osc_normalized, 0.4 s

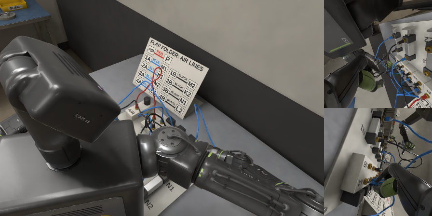R 217 -407 88, 83 -8 -55, 12 99 4, 1, tips 16 35 124, 16 57 125, 7 45 63, -11 43 56, -22 42 51. L 310 -80 217, 18 -92 -34, 98 19 0, 11, tips 15 -28 124, 15 -66 125, 6 -43 74, -10 -40 66, -21 -39 60. Base. Camera -228 -118 826, 68 -19 -71, -22 -97 6

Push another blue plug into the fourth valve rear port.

[0.003, 0.001, -0.015, 0.000, 0.000, 0.000, 1.00, 0.000, 0.000, 0.000, 0.000, 0.000, 0.000, 0.000, 0.000, 0.000, 0.000, 0.000, 0.000, 0.000, 0.000, 0.000, 0.000, 0.000, 0.000, 0.000, 0.000, 0.000, 0.76, 0.000, 0.000, 0.000, 0.000, 0.000, 0.000, 0.000, 0.000, 0.000, 0.000, 0.000, 0.000, 0.000, 0.000, 0.000, 0.000, 0.000, 0.000]
